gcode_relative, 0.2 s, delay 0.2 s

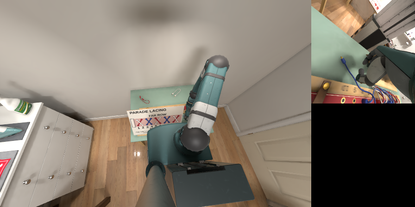R 305 -138 55, 2 14 -99, -95 31 2, 8, tips 18 30 107, 18 64 108, 6 43 74. Base. Head -6 63. Camera 3 167 965, 45 -4 -89, -10 -100 0

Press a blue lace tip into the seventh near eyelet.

G91 G1 X-0.2 Y0.2 Z-0.6 A0.0 B0.0 C0.0 S8.1
